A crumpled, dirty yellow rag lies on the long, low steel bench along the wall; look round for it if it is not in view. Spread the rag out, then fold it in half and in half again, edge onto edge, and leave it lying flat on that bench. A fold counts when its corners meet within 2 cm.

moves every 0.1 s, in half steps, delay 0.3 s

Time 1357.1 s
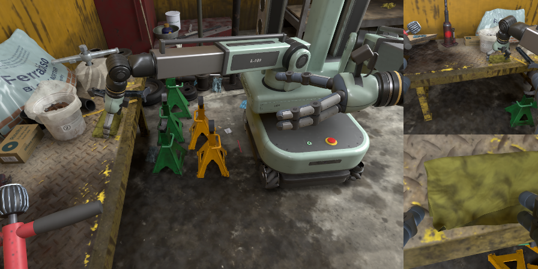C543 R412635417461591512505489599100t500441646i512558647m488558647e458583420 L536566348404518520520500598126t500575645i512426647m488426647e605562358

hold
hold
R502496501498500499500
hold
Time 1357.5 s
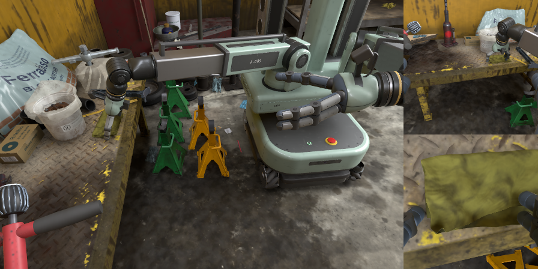C543 R412637417461591514505487599100t500441646i512558647m488558647e458585419 L536566348404518520520500598126t500575645i512426647m488426647e605562358

R502496504
R503496506
R502496508499500502500
R501496510
hold
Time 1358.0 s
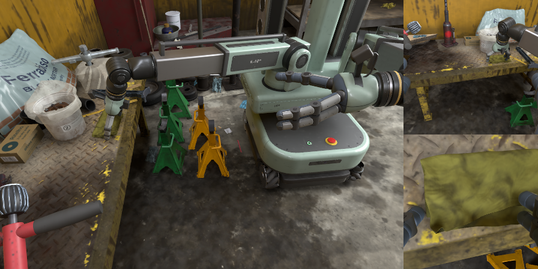C543 R412637417461591513505488599100t500441646i512558647m488558647e458584419 L536566348404518520520500598126t500575645i512426647m488426647e605562358

R500498507
R500498507498500499500
R502498508
hold
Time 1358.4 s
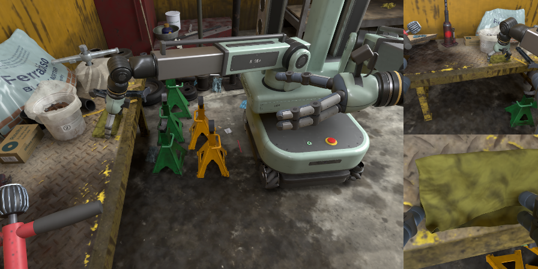C543 R412637418461591513505488599100t500441646i512558647m488558647e459584421 L536566348404518520520500598126t500575645i512426647m488426647e605562358

R501496503
hold
hold
hold
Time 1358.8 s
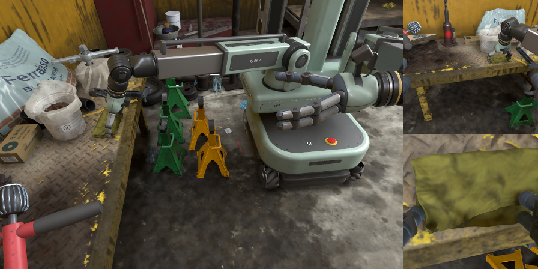C543 R412637420461591512505489599100t500441646i512558647m488558647e459584422 L536566348404518520520500598126t500575645i512426647m488426647e605562358

R502498501497500501500
R502500501495500501500
R502502501495500501500
R502504501495500501500
R502504501493500500500
R502502501492500502500
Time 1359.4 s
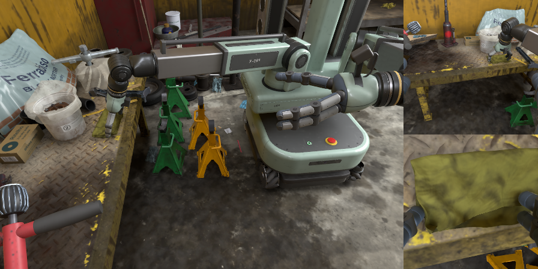C543 R412637420461591511505490599100t500441646i512558647m488558647e459584423 L536566348404518520520500598126t500575645i512426647m488426647e605562358

R501502503492500502500
R501502503
R502502501495500501500
R502500501497500501500
